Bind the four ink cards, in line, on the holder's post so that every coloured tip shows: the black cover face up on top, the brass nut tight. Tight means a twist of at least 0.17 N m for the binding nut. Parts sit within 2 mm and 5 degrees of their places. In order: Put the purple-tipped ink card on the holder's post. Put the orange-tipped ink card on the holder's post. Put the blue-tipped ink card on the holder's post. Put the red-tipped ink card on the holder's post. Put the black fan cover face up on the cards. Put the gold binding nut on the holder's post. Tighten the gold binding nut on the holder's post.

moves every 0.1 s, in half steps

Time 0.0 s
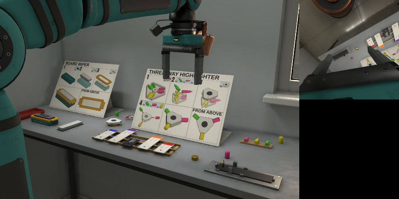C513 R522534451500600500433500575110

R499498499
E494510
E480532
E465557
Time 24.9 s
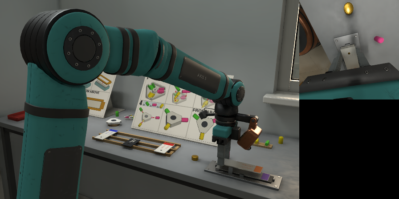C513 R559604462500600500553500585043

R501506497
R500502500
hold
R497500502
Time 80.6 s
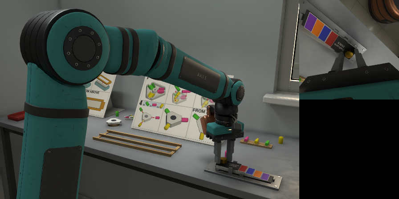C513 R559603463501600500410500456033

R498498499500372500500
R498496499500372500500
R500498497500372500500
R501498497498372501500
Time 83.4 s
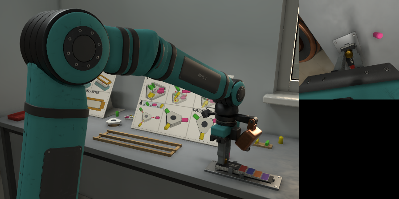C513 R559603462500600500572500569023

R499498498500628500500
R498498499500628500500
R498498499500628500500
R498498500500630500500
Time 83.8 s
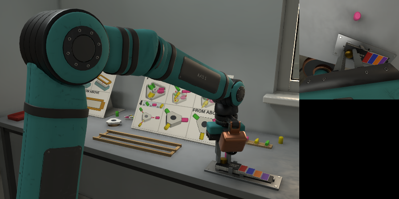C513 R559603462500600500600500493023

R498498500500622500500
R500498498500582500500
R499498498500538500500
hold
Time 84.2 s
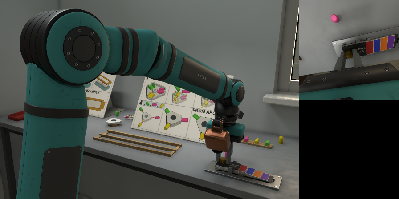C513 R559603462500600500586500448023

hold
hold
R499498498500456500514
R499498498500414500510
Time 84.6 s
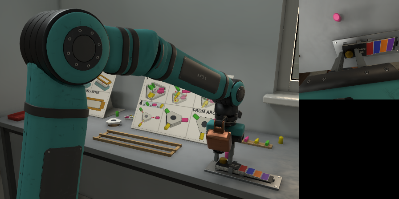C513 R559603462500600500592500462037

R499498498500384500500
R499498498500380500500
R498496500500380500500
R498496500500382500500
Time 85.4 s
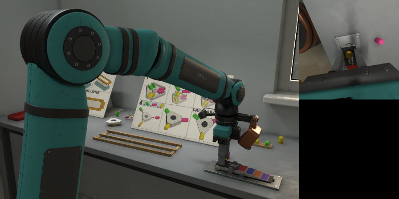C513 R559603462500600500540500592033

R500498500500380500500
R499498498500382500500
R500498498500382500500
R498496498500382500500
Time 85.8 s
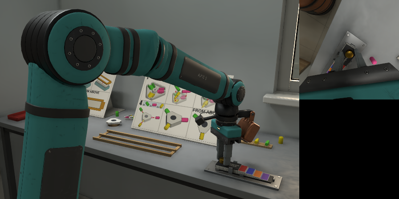C513 R559603462500600499464500593033

R498496499500380500500
R498498499503380499500
R500498500503382500500
R500498500500382500500
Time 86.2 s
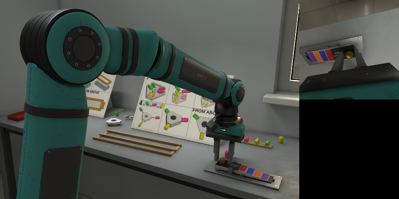C513 R559603463500600500409500541033

R500498500500382500500
R497498499500380500500
R498498498500380500500
R498498498500380500500
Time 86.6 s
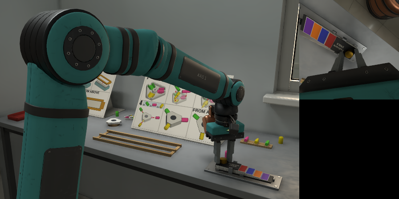C513 R559603463500600500406500465033

R501498498500382500500
R499498497500382500500
R498496499500382500500
R499498499500380500500
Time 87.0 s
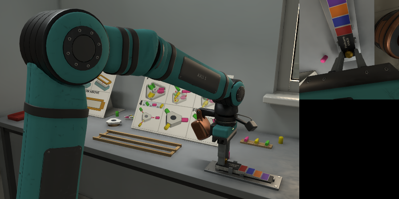C513 R559603463500600500457501410033

R499498498498380501500
R499498498498388501500
R498496500500424500500
R498496500500472500480
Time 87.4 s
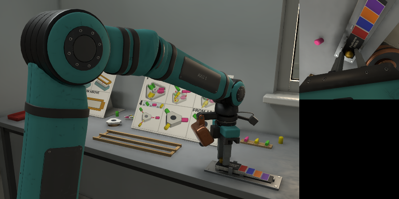C513 R559603463500600500518500402033

R498498498500538500500
R500500498500590500500
R500500498500622500500
R500498498500630500500
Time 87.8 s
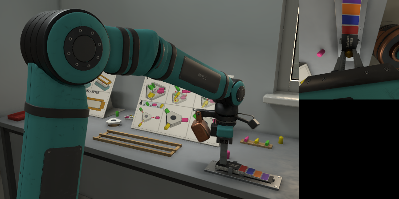C513 R559603463500600500473500404023

R499498498500630500500
R499498498500628500500
R499498498500628500500
R498498499500628500500
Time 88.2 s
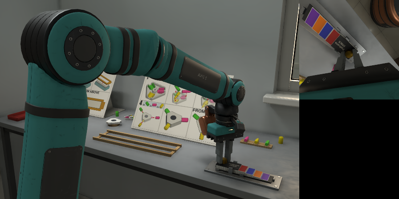C513 R559603463500600500406500466023

R498498499500628500500
R498498500500628500500
R498498498500628500500
R498500498500628500500
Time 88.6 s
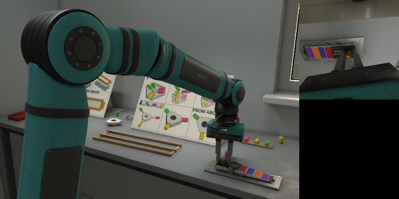C513 R559603463500600500412500547023

R497500499500628500500
R499498498500630500500
R499498499500630500500
R498498499500628500500
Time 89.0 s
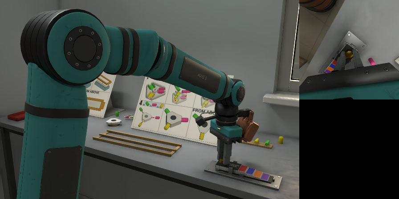C513 R559603462500600500477500597023

R498498499500628500500
R498498498500628500500
R498498498500628500500
R498498499500628500500
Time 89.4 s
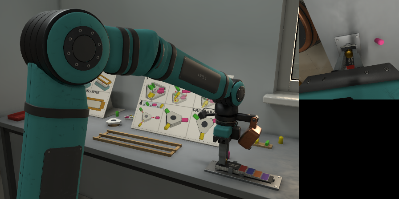C513 R559603462500600500556500583023

R499500498500628500500
R499500498500628500500
R498500499500628500500
R498500499500628500500
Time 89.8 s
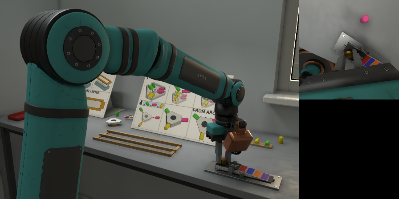C513 R559603462500600500597500524023

R500498500500628500500
R500498500500622500500
R500498500500582500500
R499498498500538500500
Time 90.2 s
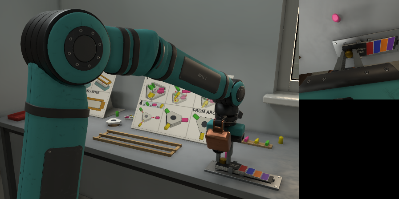C513 R559603463500600500586500450023

hold
hold
hold
R499498498500454500514
R499498498500408500510
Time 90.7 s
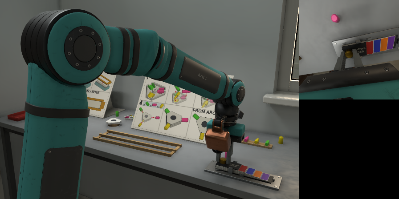C513 R559603462500600500589500455023

R497498499500376500500
R498498499500372500500
R498498500500372500500
R500498500500372498500
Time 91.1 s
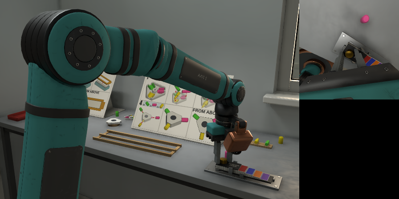C513 R559604462500600500594501534033

R500498500501372498500
R498498499500372500500
R499498499500372500500
R499498498500372500500
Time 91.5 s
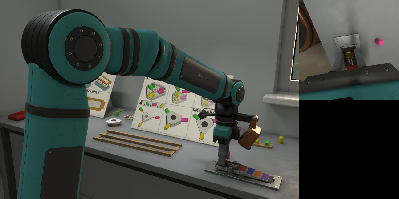C513 R559604463500600499547501588033

R499498498502370499500
R498498498500372500500
R498498498500372500500
R499496498500372500500
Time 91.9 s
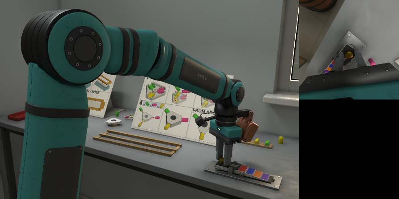C513 R559604463500600499456501590033

R499496497502372501500
R498496499502372501500
R500498500500372500500
R500498500500372500500
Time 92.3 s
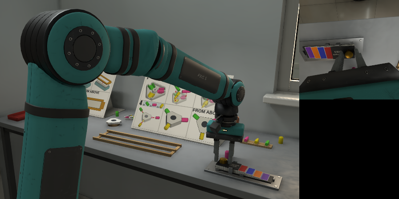C513 R559604463500600500404500528033

R499498498500372500500
R498498498500372500500
R498498498500372500500
R498498499500372500500
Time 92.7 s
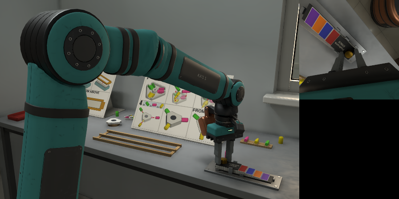C513 R559604463500600500415500447033

R500498500500372500500
R500498500500370500500
R499498498500370500500
R499498498500380500500
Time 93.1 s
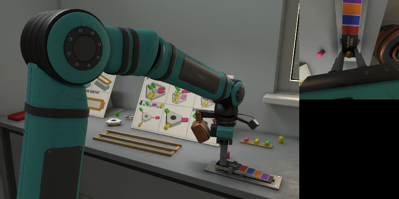C513 R559604463500600500483500401033

R500496498500418500500
hold
hold
hold
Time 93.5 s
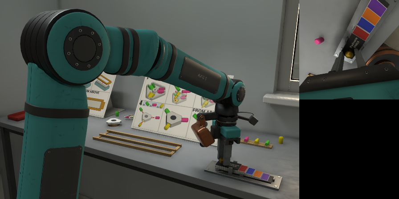C513 R559604463500600501519501402033

R498498498500544500480
R498498498500588500500
R498498498500618500500
R498498498500622500500
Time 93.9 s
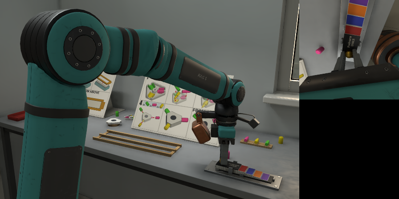C513 R559604463500600500474500403023

R498498499500622500500
R497498499500622500500
R497498500500622500500
R498498499500622500500
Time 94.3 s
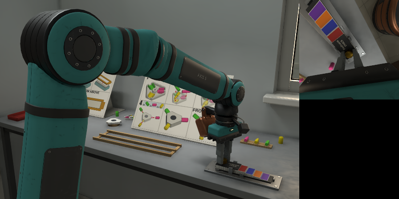C513 R559604463500600500413500451023

R498498499500622500500
R498498499502622501500
R498498500502620500500
R498498498502620500500
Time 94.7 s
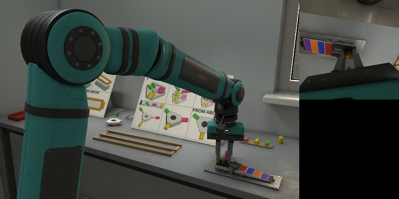C513 R559604463500600500404500527023

R499498498500622500500
R499498498500622500500
R500498500500622500500
R498498499500622500500
